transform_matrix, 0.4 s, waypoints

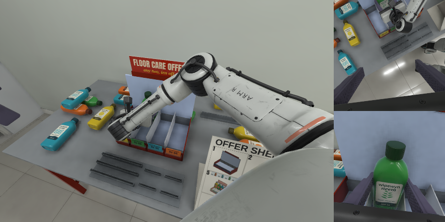R 618 -216 147, 63 -66 -41, -72 -69 -1, 70. L 470 140 438, 10 -24 -97, -92 -38 0, 128. Base. Head -30 43. Camera 142 -42 591, 63 -37 -68, -50 -87 0
right matrix: 0.279 -0.725 0.630 0.618 -0.301 -0.689 -0.659 -0.216 0.912 -0.006 -0.410 0.147; gripper: 0.070
left matrix: 0.372 -0.923 0.100 0.470 -0.892 -0.385 -0.239 0.140 0.259 0.000 -0.966 0.438; gripper: 0.128
base: 0.000 0.000 0.000
head: -0.524 0.752

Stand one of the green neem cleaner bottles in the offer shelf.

right matrix: 0.278 -0.724 0.631 0.618 -0.300 -0.689 -0.660 -0.215 0.913 -0.006 -0.408 0.145; gripper: 0.090
left matrix: 0.371 -0.923 0.100 0.469 -0.892 -0.385 -0.239 0.140 0.259 -0.001 -0.966 0.438
head: -0.525 0.752
